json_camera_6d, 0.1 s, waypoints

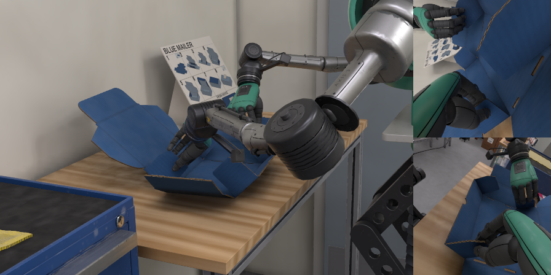R 128 -3 1532, 24 96 15, -45 24 -86, 0, tips 15 40 124, 21 52 125, 4 55 126, -13 58 122, -28 51 110. L -64 64 1377, -60 65 46, -40 26 -88, 0, tips 15 -40 124, 20 -54 125, 5 -52 126, -13 -53 121, -27 -52 108. Base. Camera 484, -3 -96 -26
{"right": {"position": [0.128, -0.003, 1.532], "rotation": [0.859, -0.141, -0.492, -0.452, 0.244, -0.858], "gripper": 0.000, "thumb": [0.015, 0.040, 0.124], "index": [0.021, 0.052, 0.125], "middle": [0.004, 0.055, 0.126], "ring": [-0.013, 0.058, 0.122], "little": [-0.028, 0.051, 0.110]}, "left": {"position": [-0.064, 0.064, 1.377], "rotation": [0.690, 0.716, -0.106, -0.400, 0.256, -0.880], "gripper": 0.000, "thumb": [0.015, -0.040, 0.124], "index": [0.020, -0.054, 0.125], "middle": [0.005, -0.052, 0.126], "ring": [-0.013, -0.053, 0.121], "little": [-0.027, -0.052, 0.108]}, "base": [0.000, 0.000, 0.000]}

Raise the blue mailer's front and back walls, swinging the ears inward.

{"right": {"position": [0.114, 0.008, 1.542], "rotation": [0.873, -0.058, -0.484, -0.457, 0.248, -0.854], "gripper": 0.000, "thumb": [0.017, 0.058, 0.117], "index": [0.021, 0.048, 0.123], "middle": [0.004, 0.051, 0.124], "ring": [-0.012, 0.050, 0.118], "little": [-0.028, 0.051, 0.110]}, "left": {"position": [-0.051, 0.076, 1.374], "rotation": [0.691, 0.715, -0.102, -0.397, 0.258, -0.881], "gripper": 0.001, "thumb": [0.016, -0.057, 0.118], "index": [0.020, -0.047, 0.123], "middle": [0.005, -0.044, 0.121], "ring": [-0.012, -0.048, 0.119], "little": [-0.025, -0.054, 0.108]}, "base": [0.001, 0.000, 0.000]}
